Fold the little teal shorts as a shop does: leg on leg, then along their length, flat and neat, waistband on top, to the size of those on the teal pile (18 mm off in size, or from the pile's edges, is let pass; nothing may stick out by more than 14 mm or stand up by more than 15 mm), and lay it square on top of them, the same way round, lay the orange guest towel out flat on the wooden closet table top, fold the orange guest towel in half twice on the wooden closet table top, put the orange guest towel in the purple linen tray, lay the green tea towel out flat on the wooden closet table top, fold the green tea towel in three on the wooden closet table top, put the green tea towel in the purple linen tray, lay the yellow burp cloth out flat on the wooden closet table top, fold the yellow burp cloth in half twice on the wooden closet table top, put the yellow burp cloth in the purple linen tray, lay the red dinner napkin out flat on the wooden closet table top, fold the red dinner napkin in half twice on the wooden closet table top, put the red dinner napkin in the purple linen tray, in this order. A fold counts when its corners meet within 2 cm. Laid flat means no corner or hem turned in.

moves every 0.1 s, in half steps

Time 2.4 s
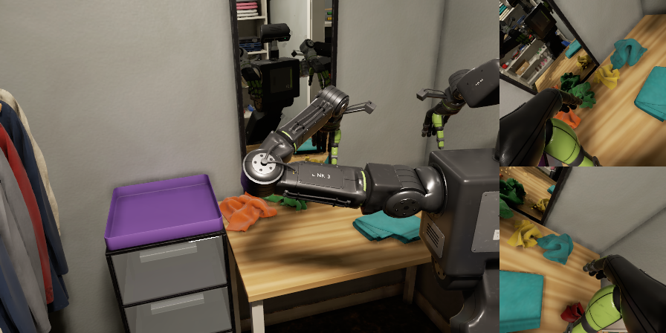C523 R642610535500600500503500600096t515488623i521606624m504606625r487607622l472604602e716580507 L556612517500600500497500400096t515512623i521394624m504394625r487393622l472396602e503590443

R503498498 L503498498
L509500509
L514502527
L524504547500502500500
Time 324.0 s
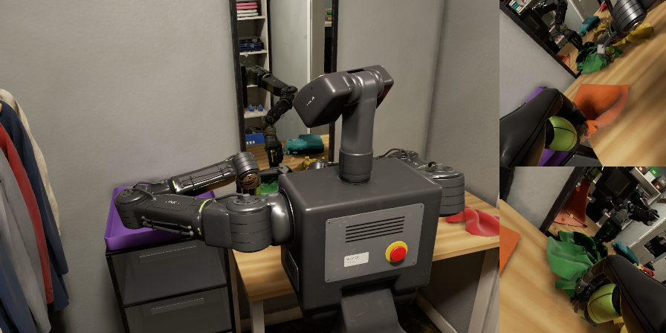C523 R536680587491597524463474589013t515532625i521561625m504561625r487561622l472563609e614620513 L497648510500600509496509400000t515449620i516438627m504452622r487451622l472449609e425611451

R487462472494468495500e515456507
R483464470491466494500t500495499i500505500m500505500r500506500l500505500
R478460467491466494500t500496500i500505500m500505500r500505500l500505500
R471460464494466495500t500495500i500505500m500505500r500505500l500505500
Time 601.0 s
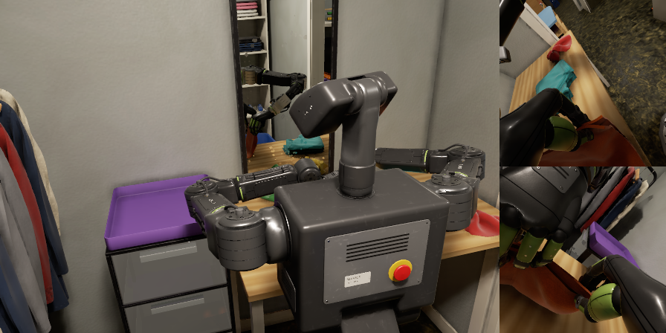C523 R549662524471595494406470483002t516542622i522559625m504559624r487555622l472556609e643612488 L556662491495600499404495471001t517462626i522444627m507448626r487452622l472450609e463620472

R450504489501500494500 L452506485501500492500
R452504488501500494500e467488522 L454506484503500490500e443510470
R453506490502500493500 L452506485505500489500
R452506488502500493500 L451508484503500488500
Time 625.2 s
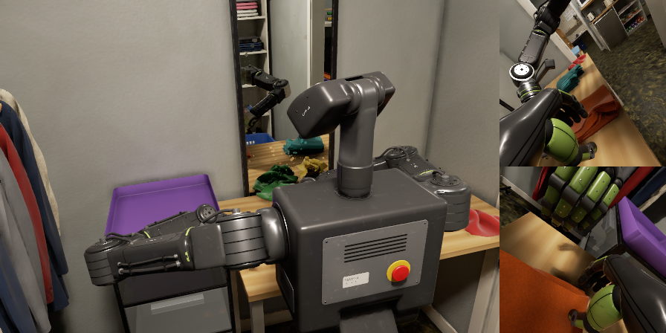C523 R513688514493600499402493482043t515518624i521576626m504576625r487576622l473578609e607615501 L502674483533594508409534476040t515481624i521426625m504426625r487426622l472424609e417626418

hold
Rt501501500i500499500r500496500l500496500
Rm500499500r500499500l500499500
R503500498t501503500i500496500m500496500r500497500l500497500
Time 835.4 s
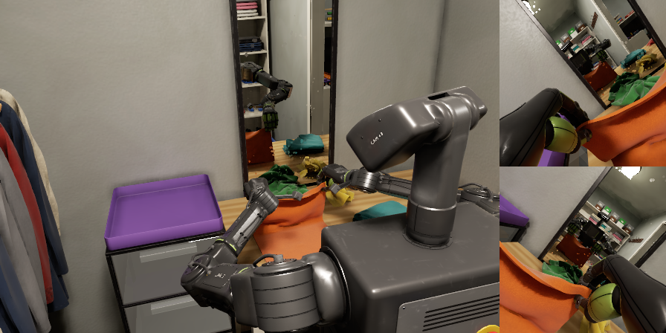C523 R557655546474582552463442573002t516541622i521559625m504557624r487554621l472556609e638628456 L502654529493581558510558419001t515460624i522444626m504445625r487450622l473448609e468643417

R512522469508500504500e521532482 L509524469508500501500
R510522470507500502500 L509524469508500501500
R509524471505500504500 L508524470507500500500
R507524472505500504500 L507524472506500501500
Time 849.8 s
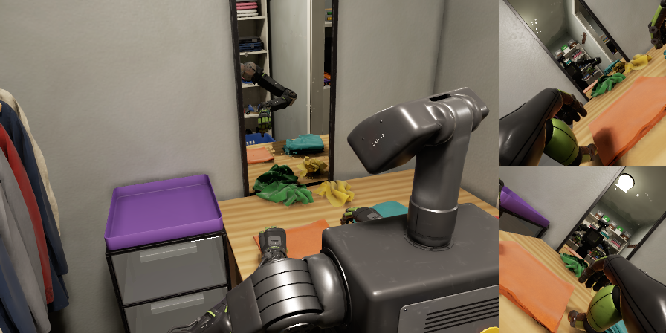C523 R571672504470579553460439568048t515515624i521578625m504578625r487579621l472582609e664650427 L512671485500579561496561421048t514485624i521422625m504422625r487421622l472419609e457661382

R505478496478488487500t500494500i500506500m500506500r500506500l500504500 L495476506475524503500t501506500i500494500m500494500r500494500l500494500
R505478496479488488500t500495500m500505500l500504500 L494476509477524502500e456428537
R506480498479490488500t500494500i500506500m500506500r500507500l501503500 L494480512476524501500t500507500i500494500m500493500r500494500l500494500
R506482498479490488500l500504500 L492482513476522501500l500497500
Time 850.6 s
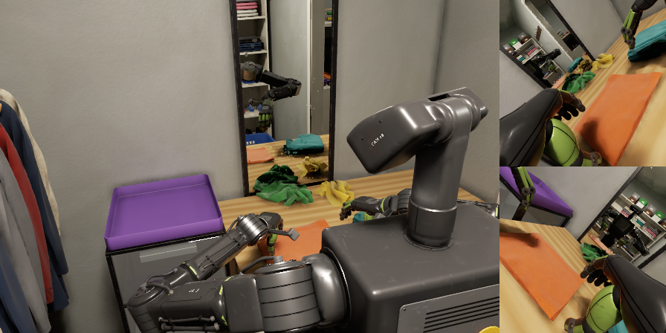C523 R573667503477593530444462573069t515505624i521589625m504589625r487590621l473590609e667632438 L510666488511593536471537412070t515496624i521411625m503411625r487411622l473411609e445639395

R500496497
hold
hold
hold
R506498495 L511502509497494500500t500501500i500499500m501498500r500499500l500497499
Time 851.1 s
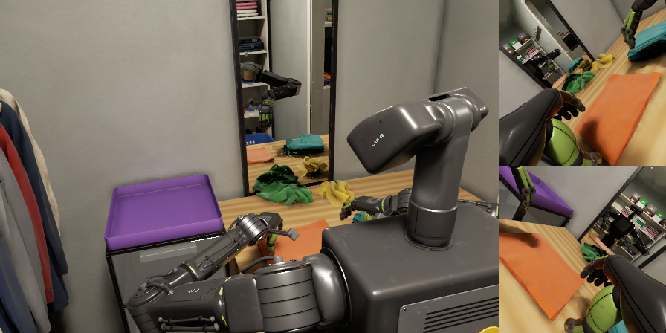C523 R573667503477593530444462573069t515505624i521589625m504589625r487590621l473589609e667632438 L510666488512593536472538412070t515496624i521411625m503411625r487410622l473411609e445639395

R515496489 L522506523494490499500t500503500i500496500m501496500r500496500l500495498
R525496484 L535510541491486501500m500497500
R530496480 L544514550490480503500t500504500i500496500m500496500r500496500l499495498
R532496479 L548518552488478501500
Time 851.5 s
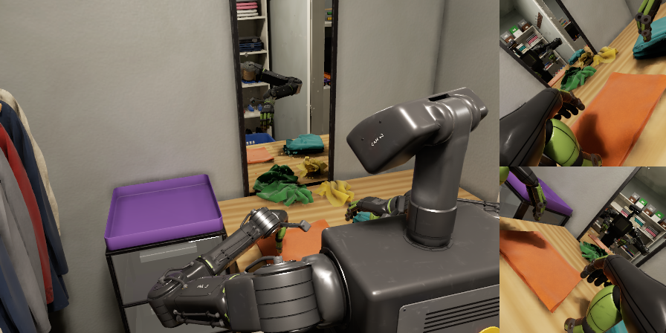C523 R578666500477593530444462573069t515505624i521589625m504589625r487590621l473589609e671630434 L517669496508595531481532407077t515499624i521407625m504407625r487407622l473408608e455643405

R530496480 L544518550488478501500t500504500i500496500m500496500r500496500l499494498
R526494481 L540520548488480501500
R524496482 L537518544490480500500t500504500i500496500m500496500r501496500l500496498
R521496485 L532518541490478500500
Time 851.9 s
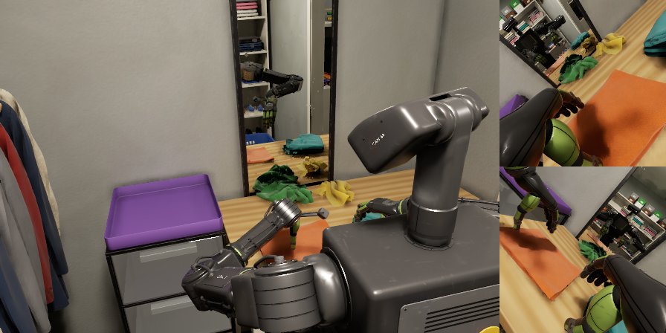C523 R584666497477593530444462573069t515505624i521589625m504589625r487590621l473589609e677627429 L526674507504597523496523403085t515503624i521403625m504403625r487402622l472402606e470645418

R519496486 L529518536488478501500t500504500i500496500m500496500r500496500l500497498
R515496487 L526518533488478501500m500497500
R513496488 L523518528490480500500t500504500i500496500m500496500r500496500l500497499
R511496492 L518518524490480500500l500499500
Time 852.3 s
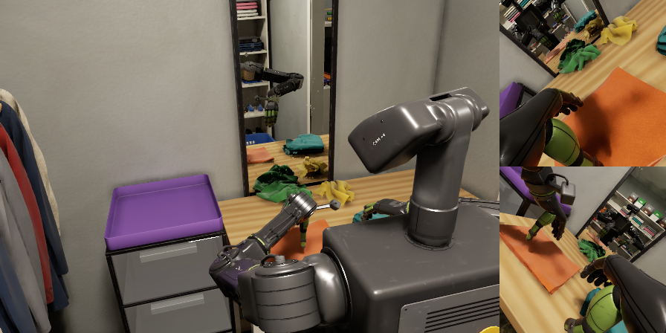C523 R588665494477593530444462574069t515505624i521589625m504589625r487590621l473589609e680624425 L532679515500599513513513402096t515509624i521397625m504398625r487397622l472398604e487643427

R508496494 L513516521491480501500t500503500i500498500m500497500r500497499
R504498495 L509518516491482501500l500499499
R501498494 L505520511493486500500
L503522508494492499500
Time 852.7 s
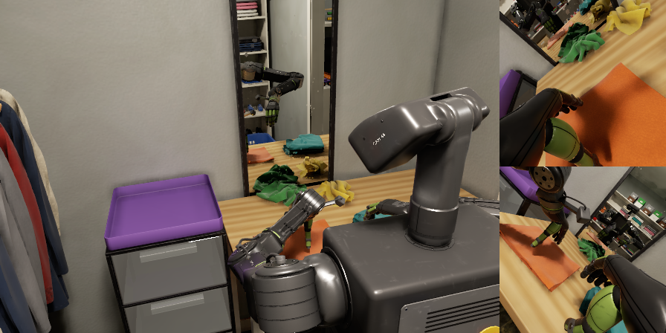C523 R589665494477593530444462573069t515505624i521589625m504589625r487590621l473589609e681624425 L534683518498600507524507403096t515511623i521398625m504396625r487395621l473400604e494642429

L501524504497496500500e518494507
L501524504497498500500
L501520504497498500500
L501518502496498498500
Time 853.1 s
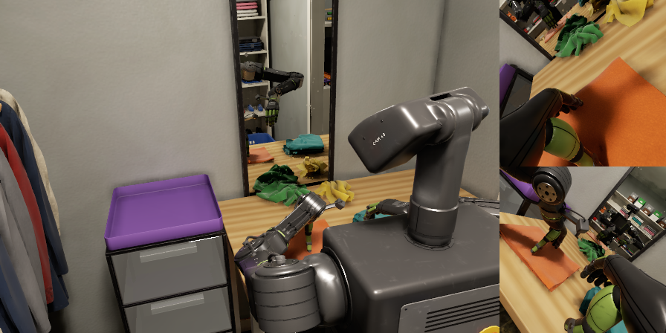C523 R589665494477593530444462573069t515505624i521589625m504589625r487590621l473589609e681624425 L535688520499600504527504404096t515511623i521398625m504396625r487395621l473400605e497641430

L500514500
L499508498499502498500
L499502498500506500500
L495500496498510501500
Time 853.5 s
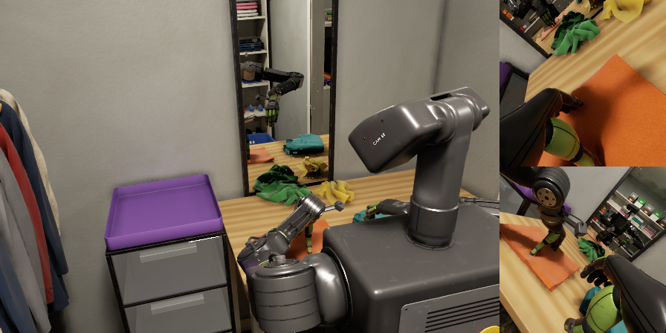C523 R589665494477593530444462573069t515505624i521589625m504589625r487590621l473589609e681624425 L535691520500600502525502403096t515511623i521398625m504396625r487395621l473400605e499641430

L495500494498514501500i500498499
L495500494500518500500
L494500492500522500500t500499500i500497499
L494498492500524500500i500496499
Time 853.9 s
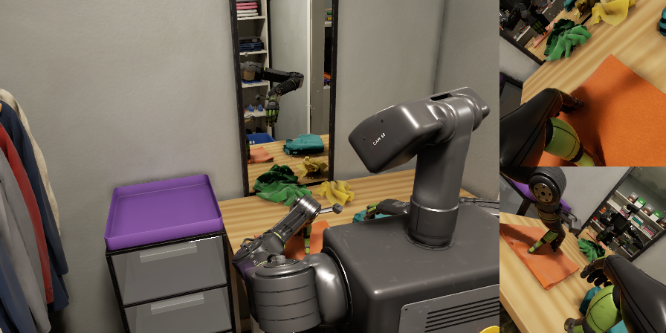C523 R589665494477593530444462573069t515505624i521589625m504589625r487590621l473589609e681624425 L534691519499600502513502401096t516511623i521398626m504396625r487395621l473400605e495642429

L496498491500524500500t499499500i500496499
L497500492500526500500i500497499
L497500492501526502500i499500500
L496498491501528502500t499501499i500501500
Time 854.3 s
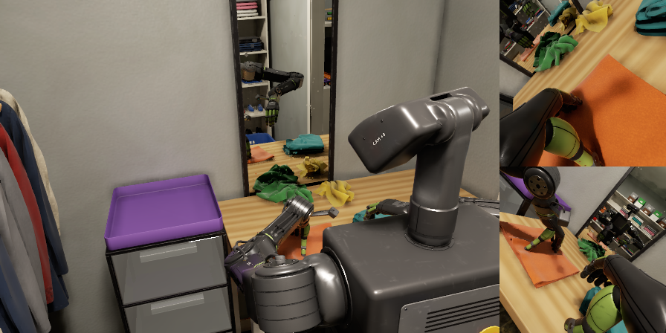C523 R589665494477593530444462573069t515505624i521589625m504589625r487590621l473589609e681624425 L534691518498600502494502400096t516510623i521395624m504396625r487395621l473400605e490642428

L496500488500530500500t498503498
L496500491500530500500t498504498
L496500491500530500500
L496498491500530500500
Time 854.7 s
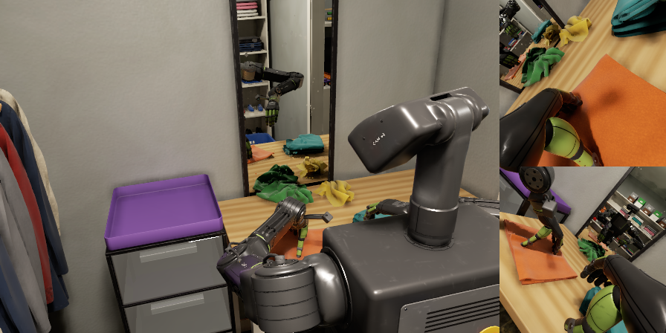C523 R589665494477593530444462573069t515505624i521589625m504589625r487590621l473589609e681624425 L533691516498600503472502404096t515513621i521396624m504396625r487395621l473400605e486642427

L497498490500532500500
L497498490500532500500
L497498490500530500500
L497500492500518500500
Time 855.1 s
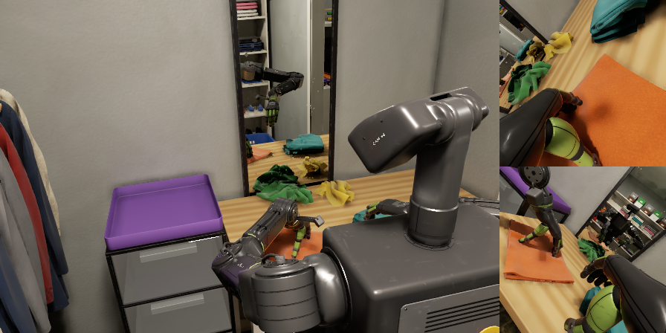C523 R589665494477593530444462573069t515505624i521589625m504589625r487590621l473589609e681624425 L533691515499600503451502413096t514514621i521395624m504396625r487395621l473400604e484642426

Li501501500m501499499
L498498497500502500500
Li501502501
L499498498t501500500i500504501
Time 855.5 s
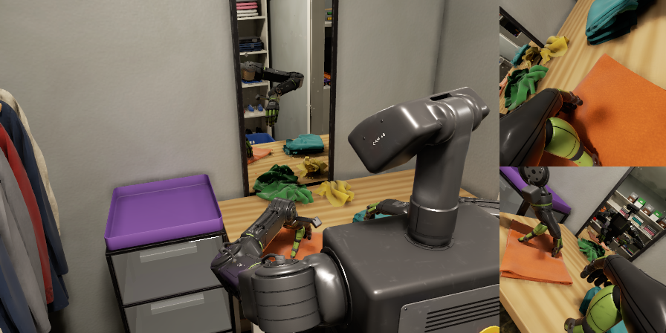C523 R589665494477593530444462573069t515505624i521589625m504589625r487590621l473589609e681624425 L533691514498600503448502414096t514514621i522396625m504395624r487395621l473400604e483642426

Li500505502m500500501
Li499506501
Li499506501
R498498497
Li500504501
R496498498 Li500504501
Li500505501
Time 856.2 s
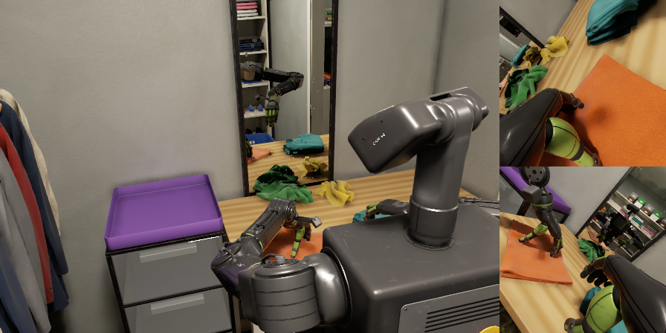C523 R589665494477593530444462573069t515505624i521589625m504589625r487590621l473589609e681624425 L533691515499600503448502414096t515514621i521403626m504396625r487395621l473399604e484642426

Lt499500500
Li500504501
Li500504501
L498500494500508500500
L497500490500520500500
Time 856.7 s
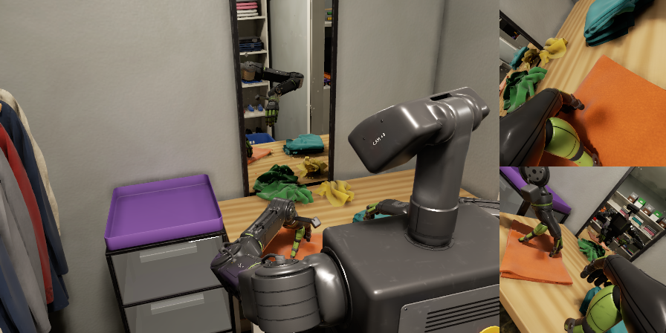C523 R589665494477593530444462573069t515505624i521589625m504589625r487590621l473589609e681624425 L533691514499600504445502417096t515514621i520405627m504396625r487395621l473399604e483642426

L496500488500530500500
L495500486501532502500m499499500
L497500485501532502500i501503501
L497500485498530501500
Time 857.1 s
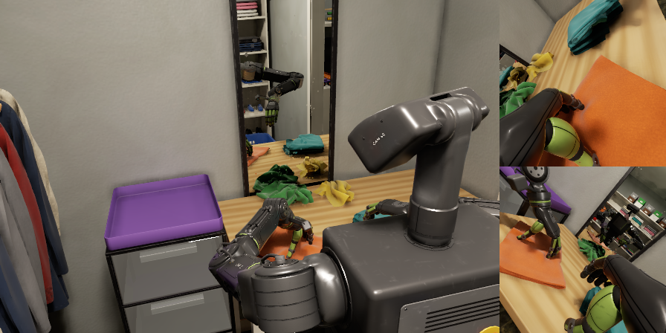C523 R589665494477593530444462573069t515505624i521589625m504589625r487590621l473589609e681624425 L532691512499600505428503431096t515514621i520405627m504396626r487395621l473399604e482641426

L498500487498530501500i501502500
L498500487500530500500m500499499
L497500485500528500500i501501500
L497500485501526502500
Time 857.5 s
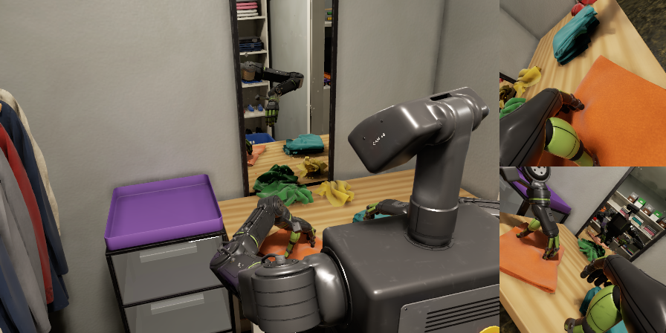C523 R589665494477593530444462573069t515505624i521589625m504589625r487590621l473589609e681624425 L532691510500600505415502447096t514514621i520405627m503396625r487395621l473399604e483641427

L499498486501524502500m501499500e503490508
L499500486500522500500
L497500485500522500500i501501500
L497500485501520502500m500501500
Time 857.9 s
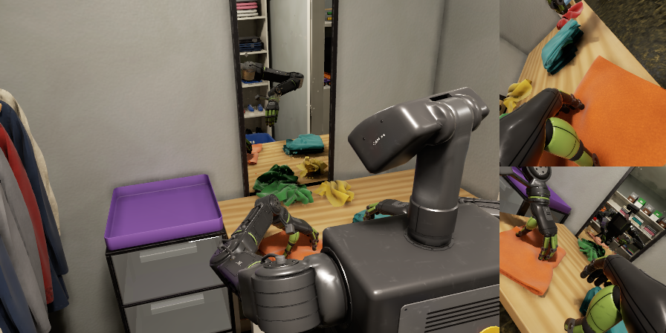C523 R589665494477593530444462573069t515505624i521589625m504589625r487590621l473589609e681624425 L532691507500600506408503462096t514514621i521405627m504395625r487395621l473398604e483639427

L497500485501516502500t501500500
L498500484500512500500
L500500483
L500500483498502501500i501502501
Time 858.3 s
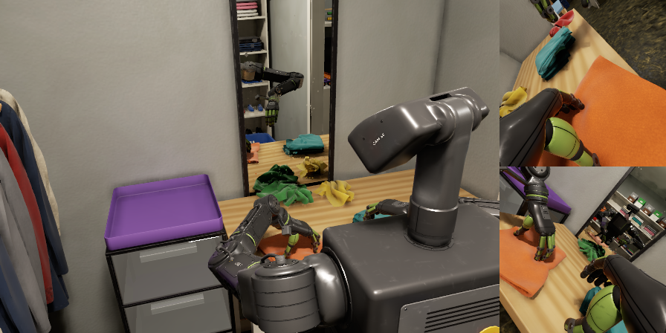C523 R589665494477593530444462573069t515505624i521589625m504589625r487590621l473589609e681624425 L532691504501600506405503468096t515514621i521405627m504396625r487395621l473398604e482640427

L501498484
L500496490500498500500
L498486494502496499500t500499501i501501500
L496470495500494497500t500497502
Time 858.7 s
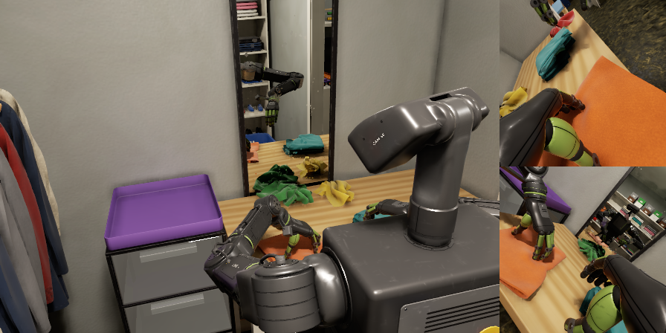C523 R589665494477593530444462573069t515505624i521589625m504589625r487590621l473589609e681624425 L532689503501600506406503467096t515513622i522407627m504396625r487395621l473398604e480641425

L494458495500494497500t500497502i500498499
L494454495502494496500t500497502i499492499m500501501r500501500
Rt500499500 L494460495502492496500t500499501i499491498
R498498497t500500501 L494468495504488495500t500498500i500494499m500502500r500502500l499500500
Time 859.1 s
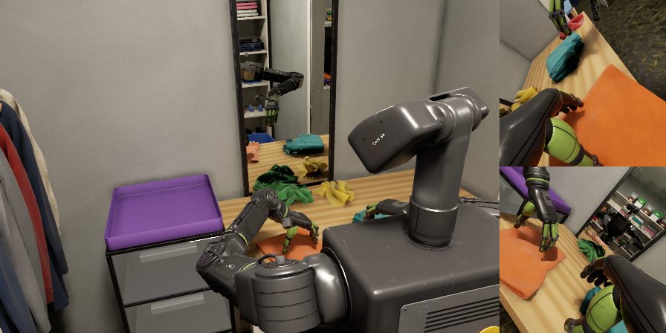C523 R589665494477593530444462573070t515504624i521589625m504589625r487590621l473589609e681624425 L531681502503600507408506461096t515510624i521399625m504397626r487396621l473398604e476639424

R495498496501500502500t500498500i500501500m500501500r500501500l500503499 L493474490506482491500
R491500494502500503500t499500500l500502499 L489478485506476488500t500498501i500501500r500502500l500501500
R486500491504500502500t500498500i500502500m500502500r500502500l500503499 L486478481508474487500t500496501i500502500
R480500490504500502500t500499500i500501500m500501500r500501500 L485480476511476487500t500491502i500505501m500502500r500503500l499500500
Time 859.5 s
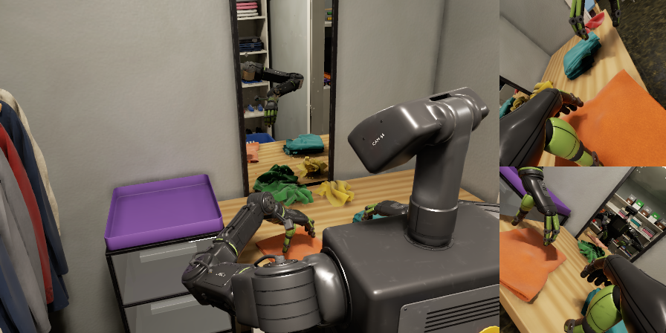C523 R587666493476592532444460573072t515503624i521590625m504591625r487591621l473592608e680625425 L529676499509599514417516447093t515507624i521399625m504398625r488398621l473402606e468642418

R476502491504500502500t500498500i500502500m500502500r500502500l500502499 L483480473511476487500t500497501i500501500l499498499e457512457
R473504490504500502500t500499500i500501500r500501500 L484482472508474487500t500491502i500505501m500504500r500503500l499499500
R469506488504500502500i500502500r500502500l500501499 L482484469508474487500t500501500i500501500m500502500
R465508486504500502500i500501500r500501500l499503499e482522516 L480486463508474487500t500490501i500506501m500504500r500503501l500501500
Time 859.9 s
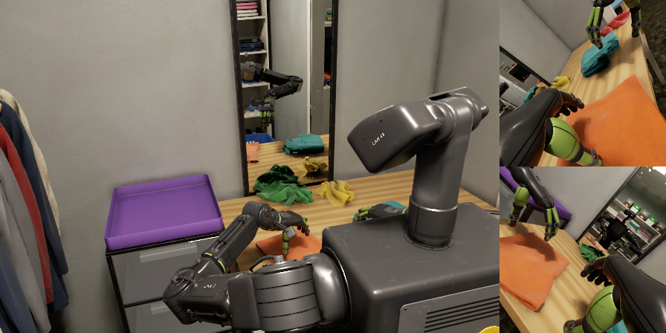C523 R581667491474590534445457572075t515502624i521592625m503592625r487593621l474590609e678630426 L526673494515596523431527433083t515500626i521403626m504401625r488401621l472402606e459645408

R462506486t500498500i500502500m501501500r500501500l499505498 L479486458508474487500t500504498i500500499m500502500l500501500
R459504485502500503500t500499500i500501500l499504499 L477486455509476489500t500496500i500503500m500504500r500503500l500501501
R457506485502500503500t500498500i500501500m500502500r500502500l499503499 L476488453509476489500t500505498i500499499m500502500
R455510483504500502500t500499500r500501500 L476494451508474487500t500496500i500503500m500504500l500501501
